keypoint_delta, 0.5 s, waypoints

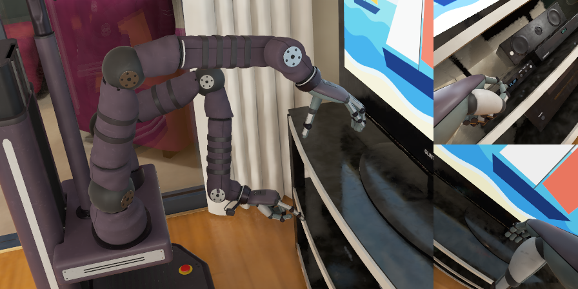R 208 673 1272, 0 100 0, 98 0 19, 114, tips 15 -24 137, 21 109 141, 4 109 141, -13 110 136, -28 111 118. L 87 1146 1529, 47 88 -7, -87 47 14, 0, tips 34 -88 105, 29 -117 140, 5 -31 67, -9 -29 61, -22 -31 56. Camera 1534, -6 47 88, 99 12 0

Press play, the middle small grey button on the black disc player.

R500500500500500499500500499 L465483549499499499499499499t501500501i500500500m500500500r500500501l500500500
